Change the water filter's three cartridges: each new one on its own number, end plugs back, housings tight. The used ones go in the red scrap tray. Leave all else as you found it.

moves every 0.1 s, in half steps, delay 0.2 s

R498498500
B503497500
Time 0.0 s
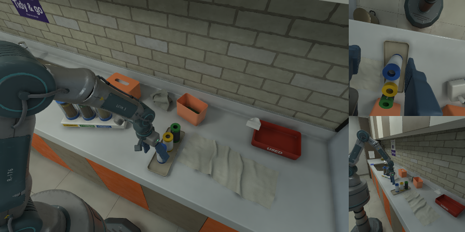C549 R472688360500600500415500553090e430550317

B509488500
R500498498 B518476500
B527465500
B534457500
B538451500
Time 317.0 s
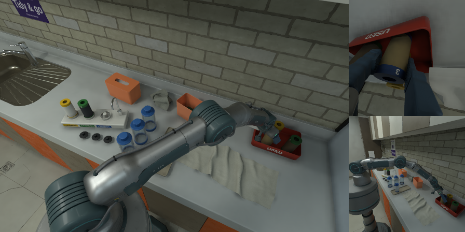C549 R630705399548582530448500585056e528605336

R496496499
hold
R496496501500500500504
R496494501
R493494503
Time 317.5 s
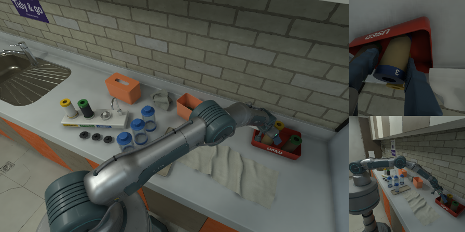C549 R630706399548583530448500585062e528605336

hold
hold
hold
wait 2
R497488497
R496476499
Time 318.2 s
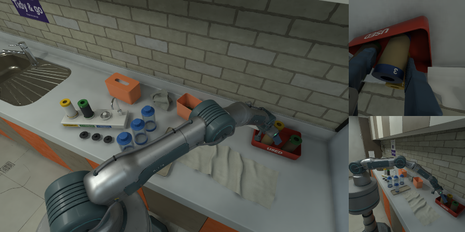C549 R630705400548583530448500585066e528604337

R496458499
R496444499
R496434499
R496430499
R496430499
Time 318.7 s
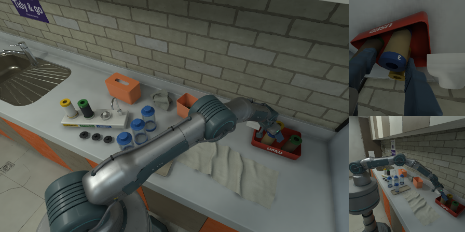C549 R630697400548582530448500585066e527599336

R495432497
R481434492497500503500
R462438486494498509504
R436444476490498516500
R415450466487498522500
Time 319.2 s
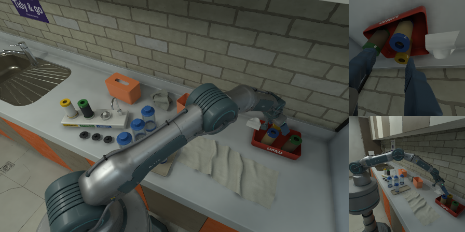C549 R628681399547583529448500585066e524587335

R396460468485496523500
R387468476485494523500
R383480485485492521500
R384488489488492518503
R380496495488490516503
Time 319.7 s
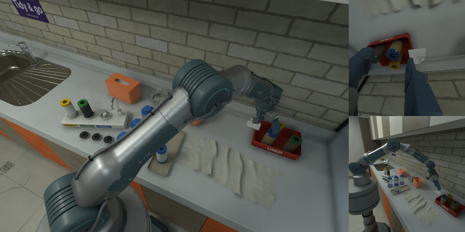C549 R605671392531593521445500583070e516568332

R380498499491488514503
R381498501489488514496
R381498501489488514500
R383498502489486514500
R384496500491486514500
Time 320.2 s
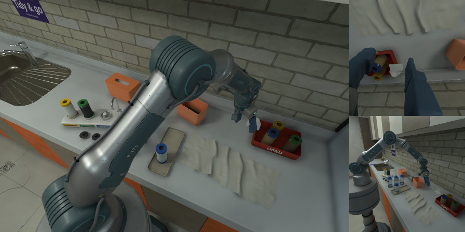C549 R577670392519597514437500578068e504555332

R384496500489484512500
R382498499489484512500
R382500495490486510500
R383502491492486510500
R385504484494486509500
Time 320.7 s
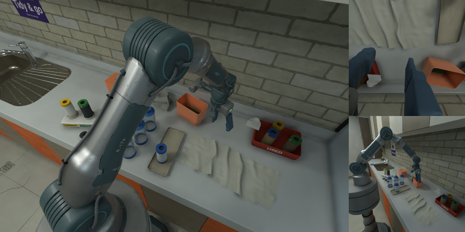C549 R549670392508599508428500569068e493546333

R386506478494484507500
R388508470495486505500
R389508466497486503500
R391508462497486503500
R393506463497484503500
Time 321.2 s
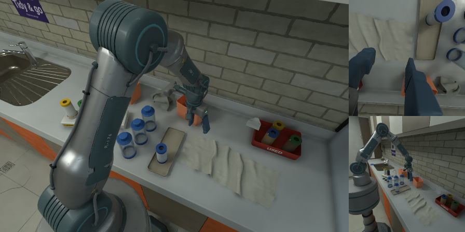C549 R521672386503600503420500560068e480539333

R395508465497484503500
R395508465498486502500
R395508463498486502500
R398512460497486503500
R415532467497488503500
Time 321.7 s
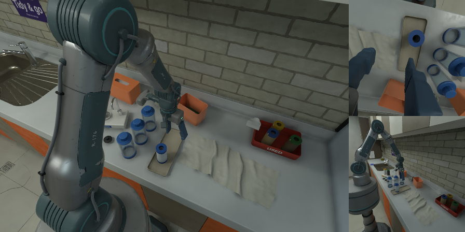C549 R494674378502600501413501549068e468532329

R440554477499492504500
R470564489500496502500
R491560494
R499546496
R501530496
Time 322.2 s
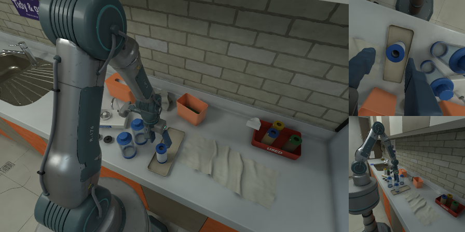C549 R479686372500600500409500542068e463534334

R501512496
hold
hold
hold
hold
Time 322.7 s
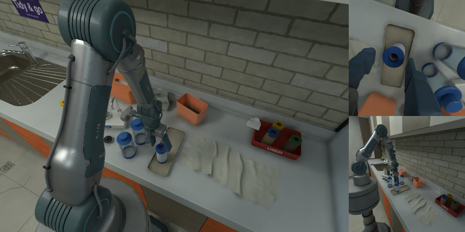C549 R479691372500600500409500542068e466538340

hold
R500498498
R502500498
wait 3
R498506498
R501518496
R501534496
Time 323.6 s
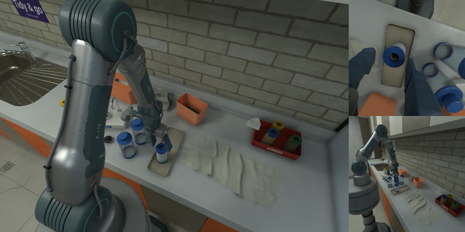C549 R479692372500600500409500543068e466538340

R501544496
R499550496
R498548498
R499538496
R501526496500500500495
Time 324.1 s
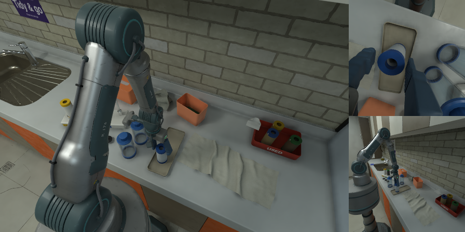C549 R479699372500600500409500543068e469545347

R505510497
R507502495500500500490
hold
R503498497
hold
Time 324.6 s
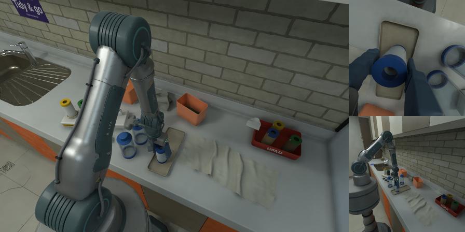C549 R480707371500600500409500543058e471550352

hold
hold
R500498498500500500494
hold
hold
hold
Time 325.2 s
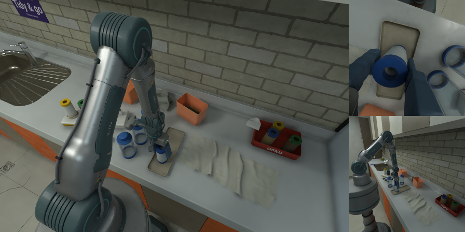C549 R480707371500600500410500543058e472550352

hold
hold
hold
R498498498502500500490
hold
hold
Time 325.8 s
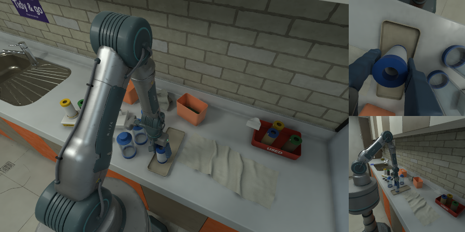C549 R481707371500600500409500542057e472550352

hold
hold
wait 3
R500488498
R501476496
R501458496
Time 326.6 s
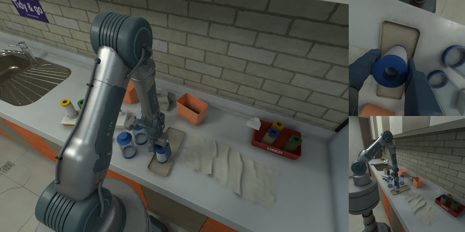C549 R480707371500600500409499542057e472550351

R498442498
R500426500
R500416498
R499410496498500500500
R497408495
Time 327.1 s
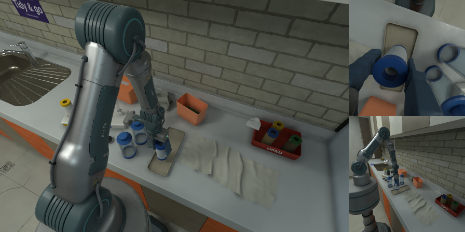C549 R481696371500600501409499542057e469541343

R498410498
R500410500
R500410500
R498410500
R487412503500498500500
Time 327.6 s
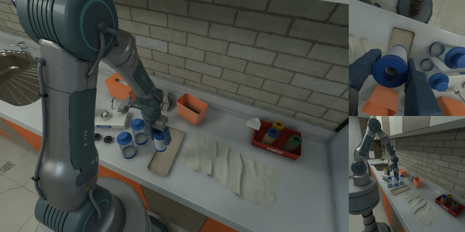C549 R480674371500600500409500542057e460528325

R475416511
R453432527500494500500
R434450541500492500500
R415474551500490500500
R406490556500488502500
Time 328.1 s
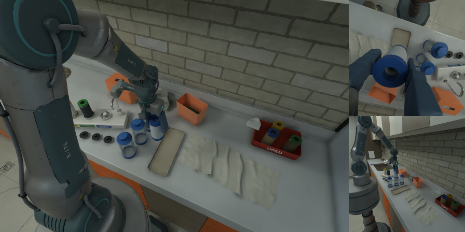C549 R477654372500600500409500542057e452521310

R402498555500488502500
R402498555502488502500
R401496552502488502500
R401496552502488502500
R402498557502488502500
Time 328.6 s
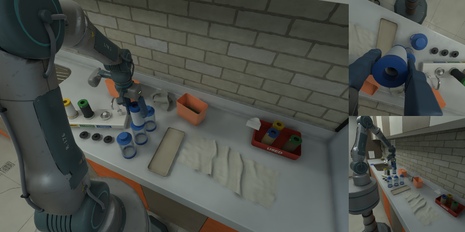C549 R453650387501600499405501532057e445523316

R404500559502488502500
R404500559502488502500
R406500558502488502500
R409502560502488502500
R412502565502486502500
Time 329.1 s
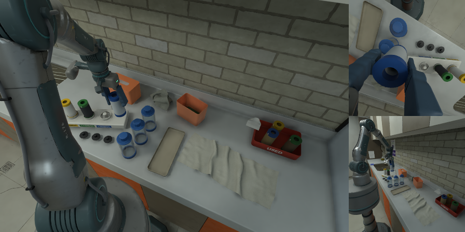C549 R429649402501600500402501522057e437527327

R416504570502484500500
R419504571502482500500
R423508572502480502500
R427514572502480502500
R440536563502482500500
